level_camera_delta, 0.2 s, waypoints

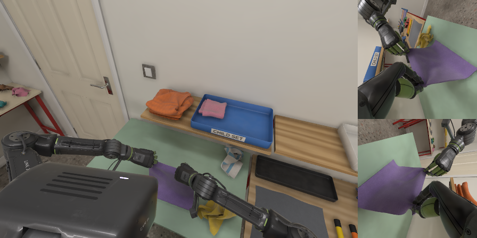R 37 731 424, 23 79 57, -93 -1 38, 0, tips 14 38 125, 19 52 126, 3 52 126, -13 47 121, -28 49 109. L -136 733 498, 21 82 53, -93 -1 38, 0, tips 16 -39 125, 25 -52 126, 4 -50 125, -13 -47 122, -28 -49 109. Base. Camera 923, 0 67 75, 100 0 0

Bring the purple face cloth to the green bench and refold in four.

R504517512500500500500t504525490i500484493m501492496r500500500l501500500 L504517512500500500500t501477490i495514494m500506497r500500500l500499500 B500500500
